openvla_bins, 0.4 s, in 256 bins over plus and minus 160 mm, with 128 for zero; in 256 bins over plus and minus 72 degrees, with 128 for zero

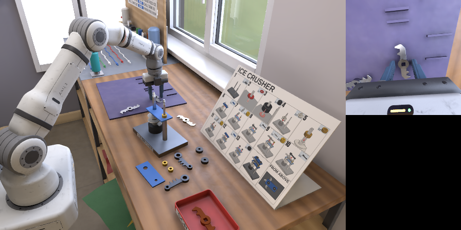R -81 -92 1286, 1 84 55, 92 -22 31, 43. Camera 643, 0 -84 -54

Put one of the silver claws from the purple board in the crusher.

128 128 128 128 128 128 6
